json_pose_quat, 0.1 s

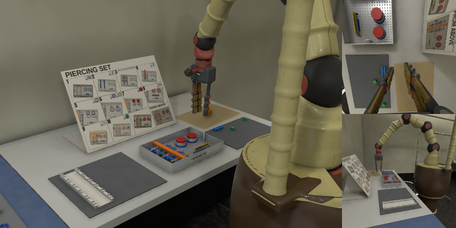R 630 -145 78, -1 0 -100, 99 17 -1, 32. Base. Camera -428 726 605, 77 -52 -37, -56 -83 2
{"arm": {"position": [0.630, -0.145, 0.078], "rotation": [0.004, -0.645, -0.764, 0.001], "gripper": 0.032}, "base": [0.000, 0.000, 0.000]}

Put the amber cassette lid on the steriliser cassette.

{"arm": {"position": [0.660, -0.184, 0.078], "rotation": [-0.001, -0.641, -0.767, -0.002]}}
